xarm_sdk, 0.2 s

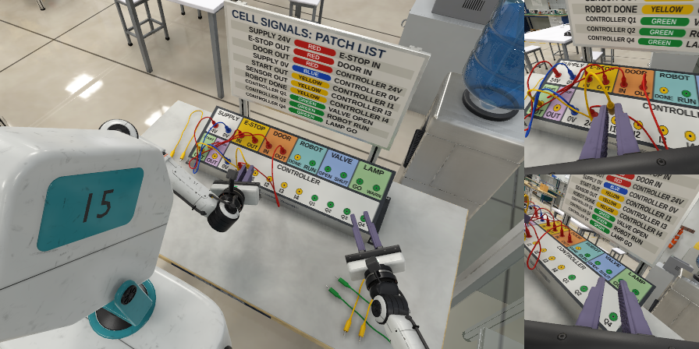R 571 -282 172, 85 49 -17, 52 -80 29, 23. L 590 77 152, 88 24 -41, 32 -94 13, 11. Base. Camera 15 -272 981, 55 29 -79, 47 -88 0
right.set_servo_cartesian([571.0, -282.5, 171.9, 121.1, -70.5, 90.4])
right.set_gripper_position(154)
left.set_servo_cartesian([590.1, 77.0, 151.6, 162.4, -64.7, 34.7])
left.set_gripper_position(76)
base.move(0.0, 0.0, 0.0)

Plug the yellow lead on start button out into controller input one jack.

right.set_servo_cartesian([570.9, -282.3, 172.2, 121.0, -70.5, 90.6])
left.set_servo_cartesian([605.0, 78.4, 111.6, 162.5, -65.1, 34.6])
left.set_gripper_position(1)
base.move(-0.1, 0.0, 0.0)
